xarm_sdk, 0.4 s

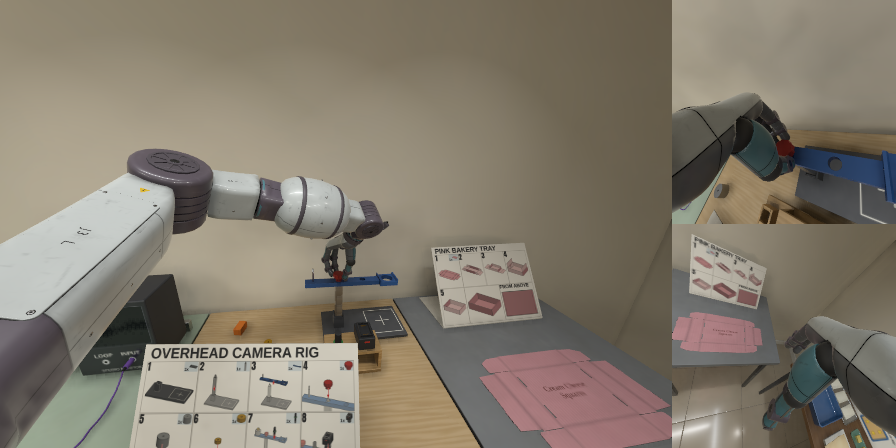R 619 -607 1245, 0 0 -100, 100 0 0, 119, tips 21 -13 152, 30 130 154, 6 130 155. L 868 322 1050, -1 2 -100, -36 -93 -2, 29, tips 22 -33 153, 30 -83 155, 6 -82 155. Base. Head 25 17. Camera 217 39 1448, 87 40 -30, 42 -91 0
right.set_servo_cartesian([619.0, -606.9, 1245.4, -180.0, -0.1, 90.0])
right.set_gripper_position(850)
right.move_thumb(21.3, -13.5, 151.9)
right.move_index(30.0, 129.6, 153.6)
right.move_middle(5.7, 130.2, 154.5)
left.set_servo_cartesian([867.9, 321.7, 1050.1, -179.1, 1.2, -21.0])
left.set_gripper_position(206)
left.move_thumb(21.8, -33.3, 152.7)
left.move_index(30.4, -82.7, 154.6)
left.move_middle(5.9, -82.3, 154.6)
base.move(0.0, 0.0, 0.0)
head.move(24.5, 17.3)

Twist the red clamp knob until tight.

right.set_servo_cartesian([618.8, -607.1, 1245.3, -179.9, 0.0, 90.0])
left.set_servo_cartesian([866.7, 319.7, 1050.3, -180.4, 0.7, -66.1])
left.set_gripper_position(101)
left.move_thumb(24.9, -68.1, 139.6)
left.move_index(29.3, -57.9, 146.4)
left.move_middle(6.7, -70.0, 150.1)
base.move(0.0, 0.1, 0.0)
